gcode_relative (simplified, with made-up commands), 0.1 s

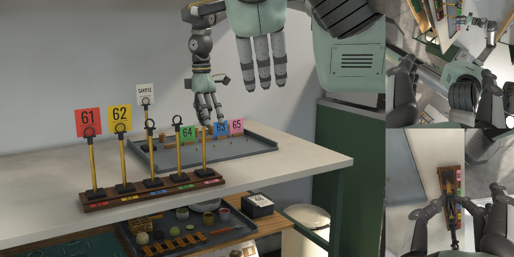R 471 -191 213, -3 5 -100, -66 75 6, 11, tips 0 -15 145, 23 82 143, 0 14 147, -23 82 143. L 206 367 495, 11 -88 -47, 24 -44 87, 126, tips 0 76 145, 23 -74 147, 0 -74 147, -23 -74 147. Base. Camera 101 1000 527, 31 -91 -27, -95 -31 -3

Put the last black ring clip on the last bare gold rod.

T1 G91 G1 X-0.9 Y0.3 Z-2.2 A0.0 B0.0 C0.0 S0.0
